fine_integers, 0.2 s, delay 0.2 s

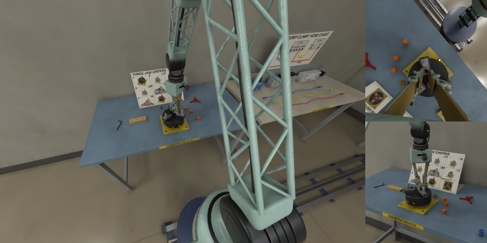R 696 58 147, 0 0 -100, -66 75 0, 19. Camera 56 190 745, 65 -17 -74, -26 -97 0
69550,5795,14665,11094,-29372,-9,1891

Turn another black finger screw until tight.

68999,6143,14664,19878,-24305,11,1893
